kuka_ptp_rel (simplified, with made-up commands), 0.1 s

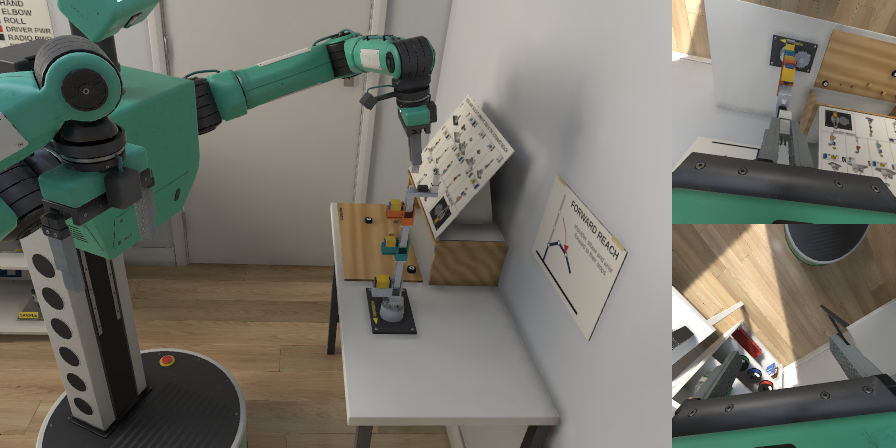R joints 136 69 -96 117 -58 115 -126, 399 -361 524, 1 -1 -100, 0 100 -1, 110. L joints 111 48 -90 98 95 -101 77, 608 273 443, 18 8 -98, -44 90 0, 12. Torso joints 595. Base. Camera 822 -742 903, -30 79 -53, 92 39 6

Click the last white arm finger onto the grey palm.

L: PTP_REL {A1 -0.75, A2 0.19, A3 -0.20, A4 0.72, A5 -0.55, A6 0.69, A7 0.47}
L: GRIP(0.0)
